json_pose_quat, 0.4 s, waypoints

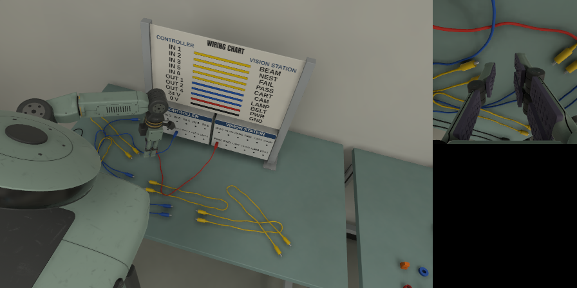R 615 11 82, -10 14 -99, -79 -61 -1, 24. Base. Camera -104 -335 1041, 66 8 -75, 25 -96 12
{"arm": {"position": [0.615, 0.011, 0.082], "rotation": [0.040, -0.895, 0.438, 0.075], "gripper": 0.024}, "base": [0.000, 0.000, 0.000]}

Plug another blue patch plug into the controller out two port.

{"arm": {"position": [0.580, 0.030, 0.079], "rotation": [0.007, -0.993, 0.082, 0.086]}}
